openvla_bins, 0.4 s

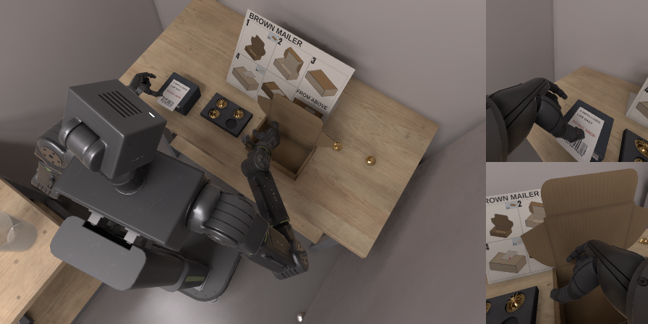R 75 -122 1197, -27 -47 84, 90 -42 5, 38, tips 13 4 104, 13 74 105, 5 36 62, -8 34 55, -18 33 50. L -303 -268 1191, 65 -3 76, 39 87 -30, 43, tips 12 -2 105, 13 -77 106, 6 -37 62, -8 -34 55, -18 -33 50. Base. Camera 1200, -1 -32 -95

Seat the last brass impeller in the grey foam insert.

187 169 111 137 127 117 122 128 128 128 128 128 128 128 128 128 128 128 128 128 128 128 128 128 128 128 128 128 136 128 128 128 128 128 128 128 128 128 128 128 128 128 128 128 128 128 128
